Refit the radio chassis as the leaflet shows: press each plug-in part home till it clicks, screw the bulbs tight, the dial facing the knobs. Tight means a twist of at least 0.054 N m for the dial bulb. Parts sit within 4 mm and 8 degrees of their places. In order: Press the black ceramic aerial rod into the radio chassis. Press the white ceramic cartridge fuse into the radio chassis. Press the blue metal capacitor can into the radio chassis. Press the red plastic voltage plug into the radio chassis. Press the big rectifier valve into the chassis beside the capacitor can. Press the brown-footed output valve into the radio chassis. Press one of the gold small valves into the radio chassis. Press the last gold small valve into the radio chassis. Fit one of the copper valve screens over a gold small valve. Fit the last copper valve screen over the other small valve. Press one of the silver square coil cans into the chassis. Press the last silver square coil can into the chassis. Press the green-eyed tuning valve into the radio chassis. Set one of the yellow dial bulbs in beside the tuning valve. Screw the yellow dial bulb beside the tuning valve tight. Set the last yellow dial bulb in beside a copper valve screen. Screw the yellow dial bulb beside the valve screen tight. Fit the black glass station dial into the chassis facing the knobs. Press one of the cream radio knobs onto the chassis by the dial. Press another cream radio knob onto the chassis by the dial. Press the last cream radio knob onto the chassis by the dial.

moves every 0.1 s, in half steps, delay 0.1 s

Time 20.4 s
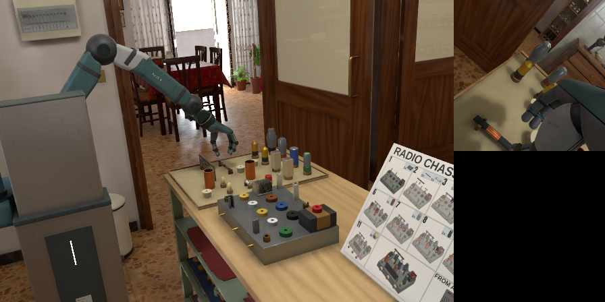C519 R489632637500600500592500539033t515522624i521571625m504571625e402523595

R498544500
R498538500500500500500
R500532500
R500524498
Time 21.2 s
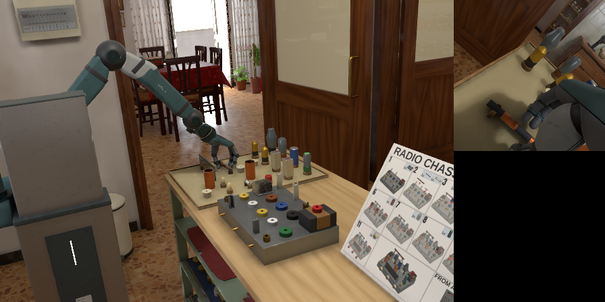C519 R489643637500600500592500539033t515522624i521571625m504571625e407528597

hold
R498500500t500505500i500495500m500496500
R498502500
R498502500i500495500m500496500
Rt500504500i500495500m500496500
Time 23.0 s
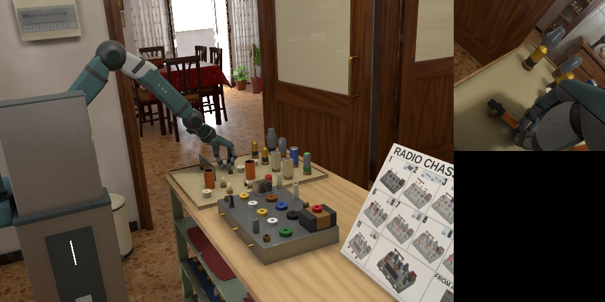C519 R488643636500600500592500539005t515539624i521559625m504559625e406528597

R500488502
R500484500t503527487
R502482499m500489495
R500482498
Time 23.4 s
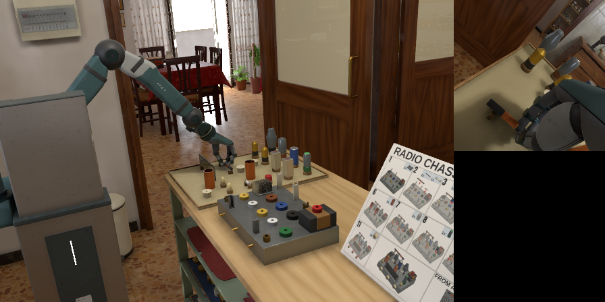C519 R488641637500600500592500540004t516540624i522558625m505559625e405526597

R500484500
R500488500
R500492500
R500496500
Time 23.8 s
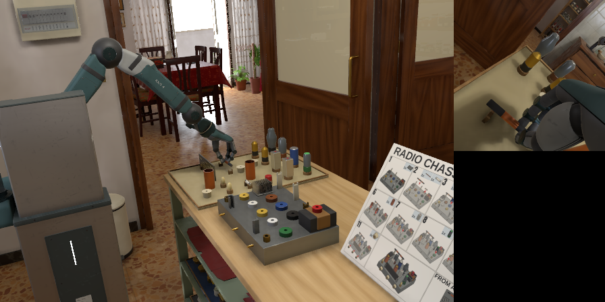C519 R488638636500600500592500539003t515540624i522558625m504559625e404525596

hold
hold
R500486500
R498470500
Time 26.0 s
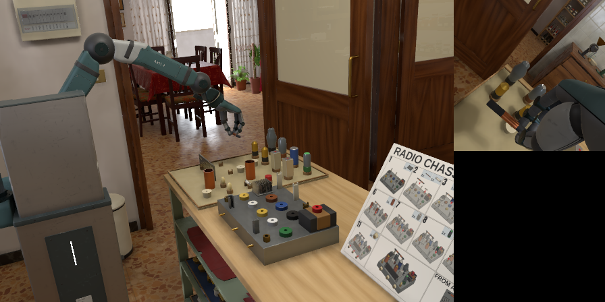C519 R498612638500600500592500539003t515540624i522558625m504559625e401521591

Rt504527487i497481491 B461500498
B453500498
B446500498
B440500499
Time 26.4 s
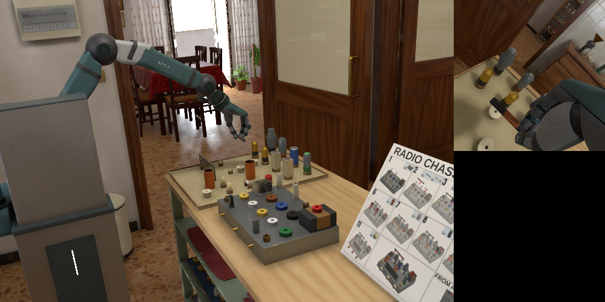C519 R506612621500600500592500539003t516539624i517558625m504556624e408521573

Rt503527487m501493497 B435500499
B433500500
B432500500
B432500500
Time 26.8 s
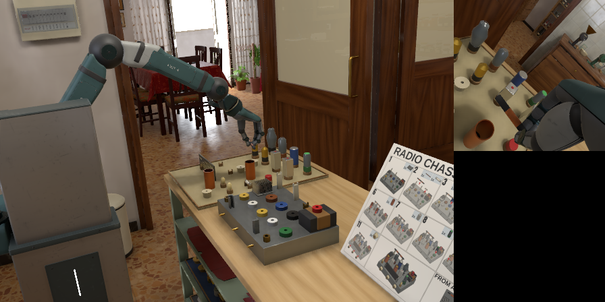C519 R517612595500600500592500539003t516539624i516558625m504556624e420521546

Rt501527487i504480491m501494497 B434500500
B438500500
B443500500
Ri495483492m500489495 B450500500
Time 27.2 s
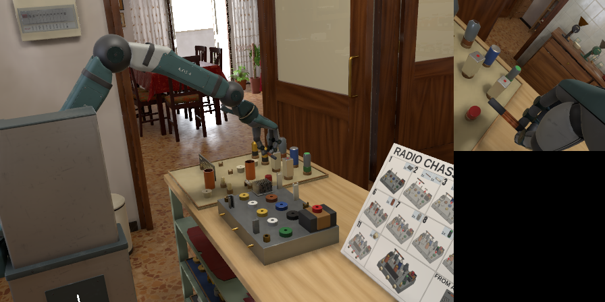C519 R528612569500600500592500539003t515539624i526556624m505559625e430521521

B457500500
B466500500
B476500500
Rt507527487 B487500501
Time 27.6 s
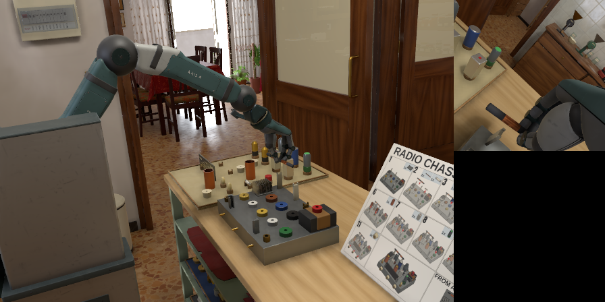C519 R535612553500600500592500539004t512539624i519557624m504559625e436521507

hold
hold
hold
hold
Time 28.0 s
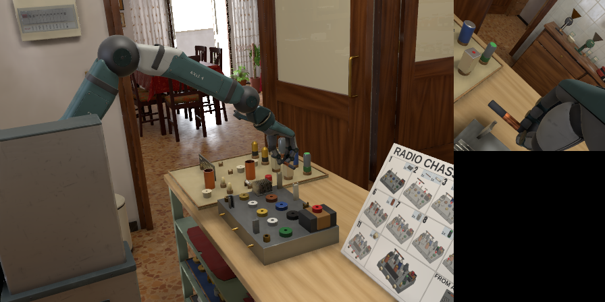C519 R535612552500600500592500539003t514539624i519557624m504558625e437521506

R503506497 B500500500
R503512495
R507518489498500499500
R507522487
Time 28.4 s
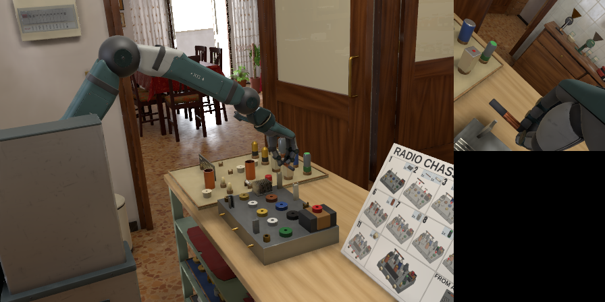C519 R536613551500600500592500539003t514539624i519558624m504558625e438522506

R509524488
R507526489498500500500
R504522493
R503516497
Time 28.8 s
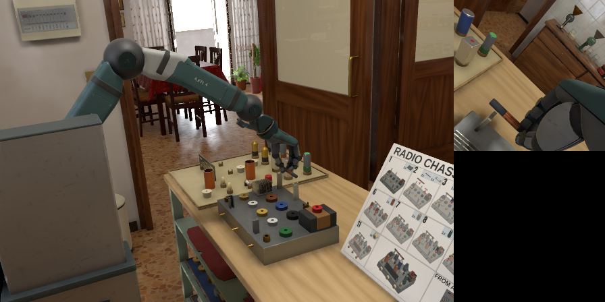C519 R537619549500600498592501539003t514539624i519558624m504558625e440524506

R502508499
hold
R500500500
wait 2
R498502501499498498500
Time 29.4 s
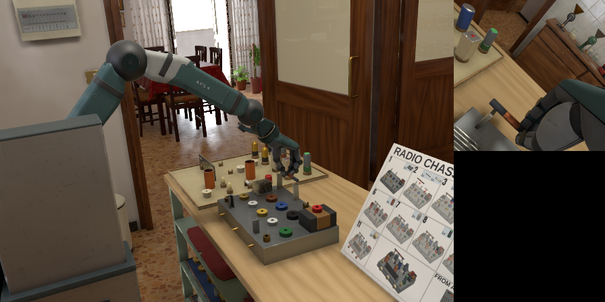C519 R538620548500600498592501539003t514539624i519558624m504558625e441524506

R496506501499496498500
R496506501498496499500
R498504499498498499500
R500502500
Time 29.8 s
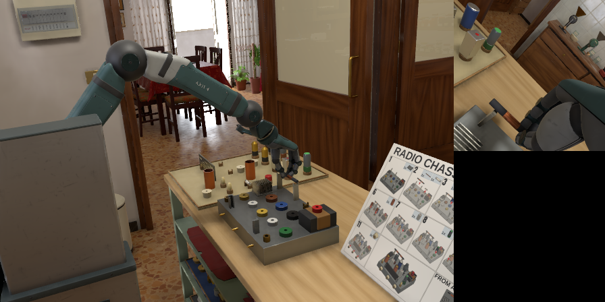C519 R537622549501600497591500541003t514539624i519558624m504558625e441524507

hold
hold
R500504500
R500508500
R500512500
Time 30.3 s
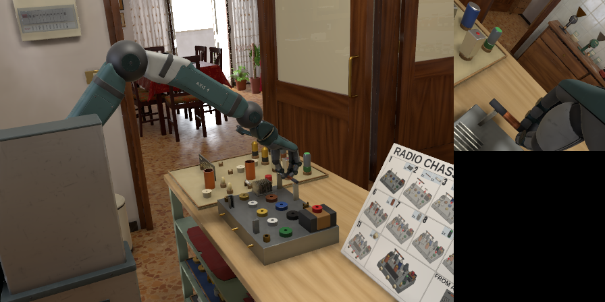C519 R537623549501600497591500541003t514539624i519558624m504558625e441525507

R498514499
R498514500
R499514498
hold
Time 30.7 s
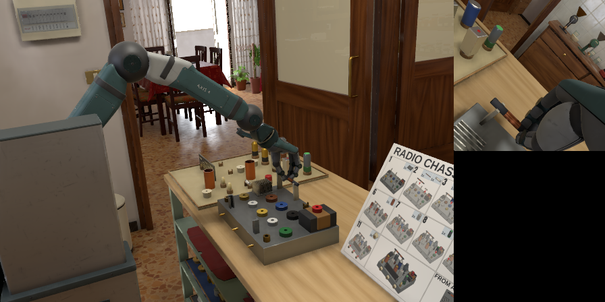C519 R538624549502600497591499541003t514540624i519558625m504558625e442525507

R498512500
R498514499
hold
hold
Rt504527487i501481492
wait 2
Ri502480491
R499516498
hold
R497514497
hold
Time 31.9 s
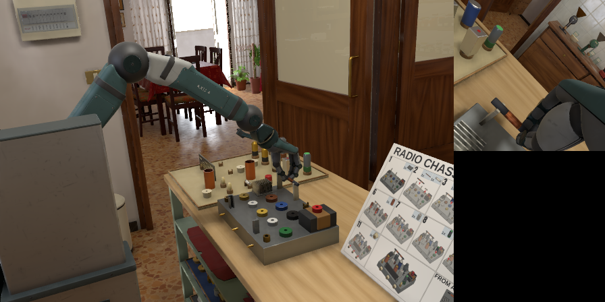C519 R538624549502600497591499541003t514540623i516558624m504558625e442526507

hold
hold
Rt503523489i503480491m500491496
hold
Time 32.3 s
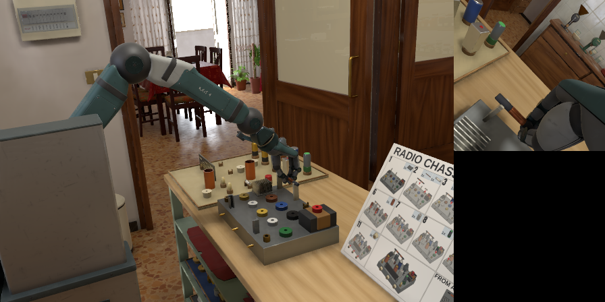C519 R537626548501600497591500541000t515545622i519554623m504554623e443526507

Ri501483493
Ri498488495
Rt504518491i497489495m501495498
hold
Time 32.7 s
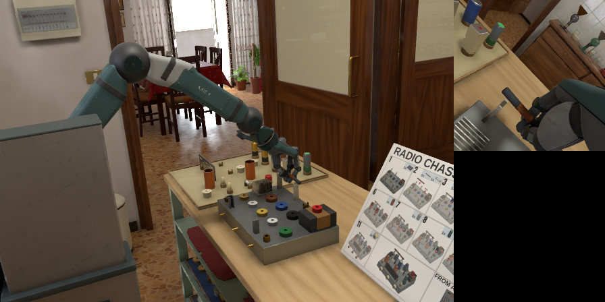C519 R537626548501600497591500541000t514550620i522551623m504553623e442526507

Rt501492505i499503503m500501503
Rt501493504i500501502m500499502
Ri500498501m500497501
R500502500t502503499i499495498m500498499
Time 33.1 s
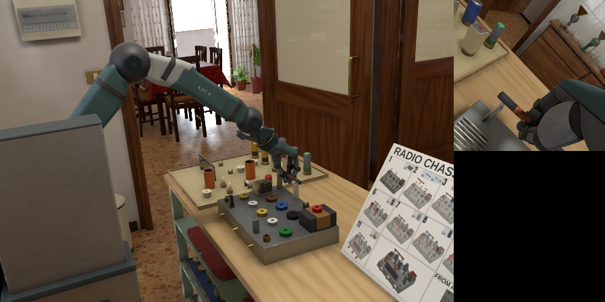C519 R537626548501600497591500541000t514545623i522553626m504552625e442526507

R500504500t503516493i498487494m500494496
R500504500t505526487i498481491m500491495
R500504500t505526486i498481490
R500504500
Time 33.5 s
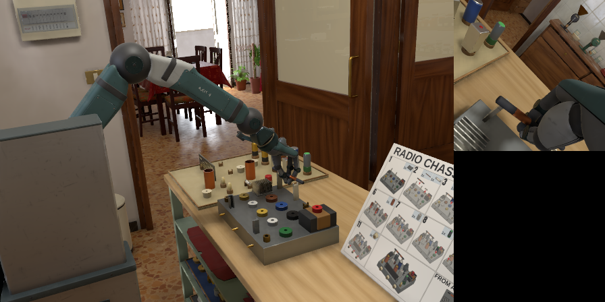C519 R537627548501600497591500541000t513549622i521552625m503551624e443526507

R500504500t506523488
R498504499i497484492
R498504499m502491495
R500504500
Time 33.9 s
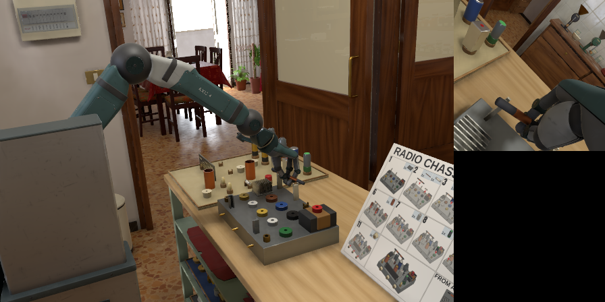C519 R537628548501600497591500541000t513550621i523549624m503551624e443526507

R498504499
hold
R498500500
R498500500
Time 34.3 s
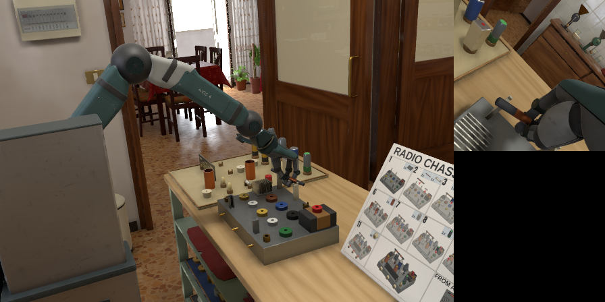C519 R537628548501600497591500541000t514551621i523549624m503551624e443526507

R498502499
R499502498
R497502497
Rm502490494
hold
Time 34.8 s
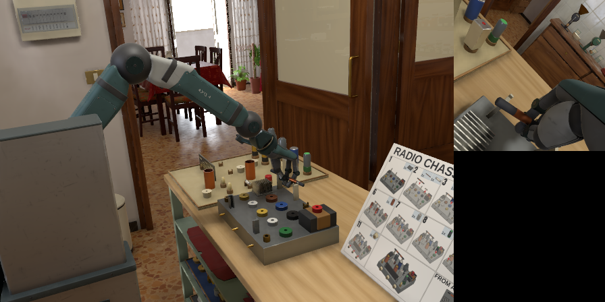C519 R536629548501600497591500541000t514551621i523549624m503551624e443526507

hold
R500494500t504522488m499491496
R500486500
R502476500m499491495
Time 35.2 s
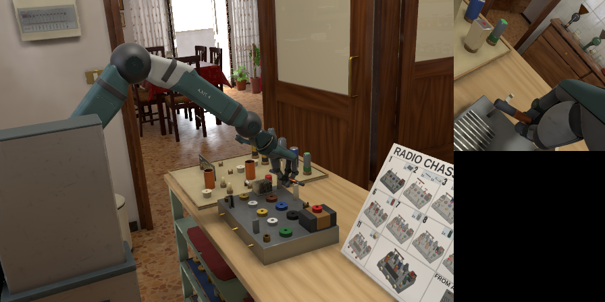C519 R536628548501600497591500541000t515551621i524549624m505551625e442526507

R507470504
R516468508
R528472513
R535484515
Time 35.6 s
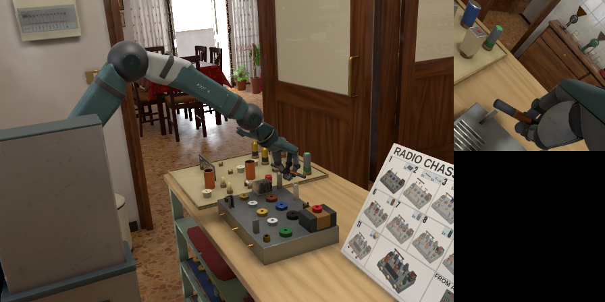C519 R539622549501600497591500541000t514551621i523549624m504551624e442526507

R541494519
R544498520
R544498520502502501500
R543500519i496485492
